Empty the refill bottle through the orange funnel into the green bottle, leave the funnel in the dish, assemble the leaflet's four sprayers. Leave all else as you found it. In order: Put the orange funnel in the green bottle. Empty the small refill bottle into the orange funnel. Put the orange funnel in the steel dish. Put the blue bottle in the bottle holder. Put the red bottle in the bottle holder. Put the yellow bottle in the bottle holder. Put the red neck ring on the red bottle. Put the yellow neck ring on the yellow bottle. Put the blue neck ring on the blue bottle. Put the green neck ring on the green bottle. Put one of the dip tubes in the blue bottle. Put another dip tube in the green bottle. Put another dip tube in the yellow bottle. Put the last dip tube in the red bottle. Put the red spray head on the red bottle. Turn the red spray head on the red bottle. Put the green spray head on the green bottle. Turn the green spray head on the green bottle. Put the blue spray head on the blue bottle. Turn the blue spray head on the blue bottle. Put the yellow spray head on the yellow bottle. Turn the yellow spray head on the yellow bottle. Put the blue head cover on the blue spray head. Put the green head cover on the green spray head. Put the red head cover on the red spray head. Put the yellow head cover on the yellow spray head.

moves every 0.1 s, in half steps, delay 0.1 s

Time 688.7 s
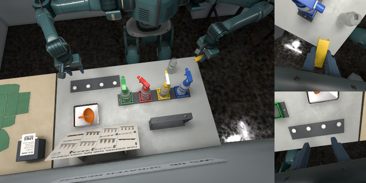C570 R412689350500600500402500479050e379648416 L576696374500600499464501593021e642641413

L456476480500556500500
L458478478500556500500
L457480476500556500500
L457484476500556500500
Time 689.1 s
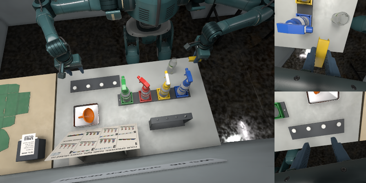C570 R412689350500600500402500479050e379648416 L567691369501600499504501600021e636638402

L455488474500556500500e466488453
L457494472500556500500
L457498470500556500500
L459500471500556500500
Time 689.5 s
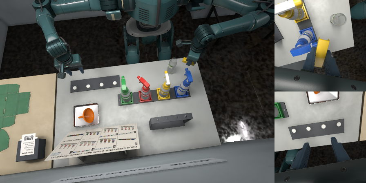C570 R411689350500600500402500479050e379648416 L558688363501600499545500590021e628636392

L459500471500556500500
L459502471500556500500
L457502470500556500500
L457502470500556500500e460498469
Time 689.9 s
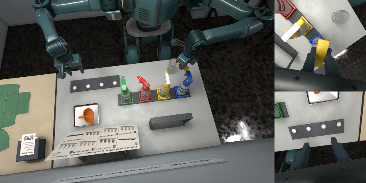C570 R412689350500600500402500479050e379648416 L549689357501600500577500564021e620637383

L455502470500556502500
L457504470500552502500
L459504471498546500500
L461510471498538500500
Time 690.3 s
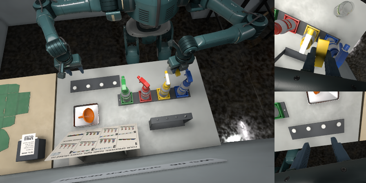C570 R411689350500600500402500479050e379649416 L540689351500600500596500530021e612637377

L465514471500528500500
L473520476500516500500
L480522481500508500500
L487520488
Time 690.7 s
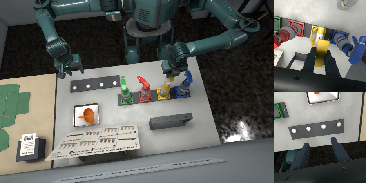C570 R411689350500600500402500479050e379649416 L533693345500600500599500512021e604639372

L493518495
L496512499
L500506500
L500502500
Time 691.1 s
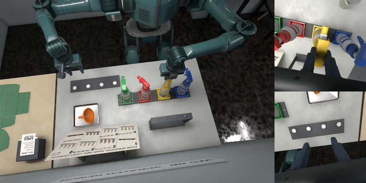C570 R412689350500600500402500479050e379649416 L531696344500600500599500511021e602641371

hold
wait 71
L500502500
hold
L500506500
